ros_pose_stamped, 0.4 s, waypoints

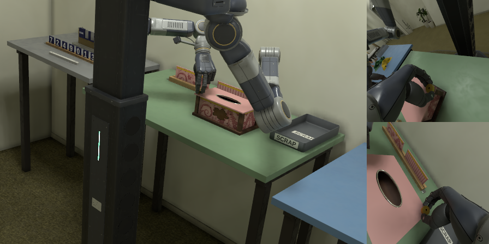R 507 -109 111, 1 -1 -100, 88 47 0, 18, tips 16 30 124, 24 63 125, 7 62 125, -10 42 56, -22 41 51. L 402 110 112, 0 0 -100, 58 82 0, 17, tips 16 -31 124, 24 -63 125, 6 -64 125, -10 -43 56, -22 -42 51. Base. Camera -1058 -1076 764, 70 60 -39, 68 -73 10
right_pose: {position: {x: 0.5074, y: -0.1090, z: 0.1107}, orientation: {x: 0.515, y: 0.857, z: -0.001, w: 0.004}}
right_gripper: {position: 0.0179}
right_thumb: {thumb_x: 0.0156, thumb_y: 0.0299, thumb_z: 0.1239}
right_index: {index_x: 0.0238, index_y: 0.0632, index_z: 0.1250}
right_middle: {middle_x: 0.0066, middle_y: 0.0625, middle_z: 0.1253}
right_ring: {ring_x: -0.0103, ring_y: 0.0420, ring_z: 0.0564}
right_little: {little_x: -0.0218, little_y: 0.0415, little_z: 0.0512}
left_pose: {position: {x: 0.4015, y: 0.1103, z: 0.1118}, orientation: {x: 0.302, y: 0.953, z: 0.001, w: 0.000}}
left_gripper: {position: 0.0174}
left_thumb: {thumb_x: 0.0157, thumb_y: -0.0309, thumb_z: 0.1236}
left_index: {index_x: 0.0240, index_y: -0.0626, index_z: 0.1253}
left_middle: {middle_x: 0.0059, middle_y: -0.0639, middle_z: 0.1248}
left_ring: {ring_x: -0.0102, ring_y: -0.0426, ring_z: 0.0559}
left_little: {little_x: -0.0218, little_y: -0.0418, little_z: 0.0510}
base: {forward: 0.0000, left: 0.0000, turn_left: 0.000}

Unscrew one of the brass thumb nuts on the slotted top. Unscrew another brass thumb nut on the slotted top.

right_pose: {position: {x: 0.5065, y: -0.1079, z: 0.1104}, orientation: {x: 0.203, y: 0.979, z: -0.003, w: -0.001}}
right_gripper: {position: 0.0032}
right_thumb: {thumb_x: 0.0170, thumb_y: 0.0457, thumb_z: 0.1195}
right_index: {index_x: 0.0223, index_y: 0.0544, index_z: 0.1221}
right_middle: {middle_x: 0.0058, middle_y: 0.0546, middle_z: 0.1220}
right_ring: {ring_x: -0.0096, ring_y: 0.0413, ring_z: 0.0572}
right_little: {little_x: -0.0209, little_y: 0.0401, little_z: 0.0524}
left_pose: {position: {x: 0.4016, y: 0.1105, z: 0.1109}, orientation: {x: -0.119, y: 0.993, z: 0.002, w: 0.000}}
left_gripper: {position: 0.0027}
left_thumb: {thumb_x: 0.0167, thumb_y: -0.0480, thumb_z: 0.1176}
left_index: {index_x: 0.0221, index_y: -0.0517, index_z: 0.1218}
left_middle: {middle_x: 0.0059, middle_y: -0.0559, middle_z: 0.1218}
left_ring: {ring_x: -0.0102, ring_y: -0.0431, ring_z: 0.0553}
left_little: {little_x: -0.0214, little_y: -0.0418, little_z: 0.0509}
base: {forward: 0.0002, left: -0.0001, turn_left: 0.000}
